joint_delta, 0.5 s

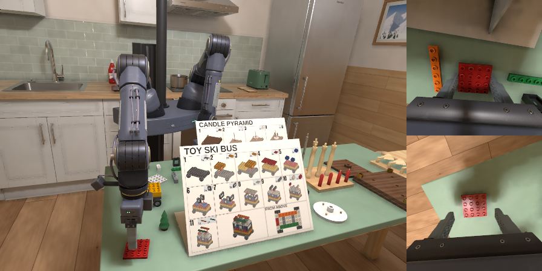R joints 25 68 -19 45 0 58 98, 569 -508 825, -1 0 -100, -78 63 1, 82. L joints -39 73 -11 113 -49 7 62, 323 1 773, 0 0 -100, -37 -93 0, 63. Torso joints 595. Base. Camera 1043 -766 1298, -65 68 -34, 70 71 6

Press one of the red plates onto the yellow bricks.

R510532501482503479501500 L507467515515503523490490 B500500500
